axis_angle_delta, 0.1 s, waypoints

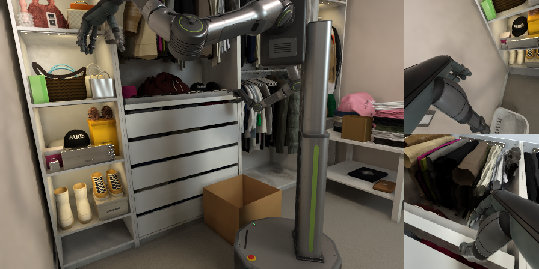R 394 -663 1065, 95 -29 -13, 13 -2 99, 37, tips 18 18 148, 18 94 149, 7 52 89, -12 48 79, -26 47 71. L 688 495 1343, 0 0 -100, -100 0 0, 114, tips 18 13 147, 25 -124 148, 5 -124 149, -15 -125 145, -33 -123 122. Camera 117 1344 1222, 24 -94 -22, -97 -24 -5

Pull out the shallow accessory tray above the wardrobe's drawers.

right position: -2.1 -2.3 -0.6; rotation: -0.16 -0.66 -0.73 10.0; gripper: 3.8; thumb: 0.0 0.0 0.0; index: 0.0 0.0 0.0; middle: 0.0 0.0 0.0; ring: 0.0 0.0 0.0; little: 0.0 0.0 0.0
left position: 0.0 0.0 0.1; rotation: 0.29 -0.88 -0.38 0.1
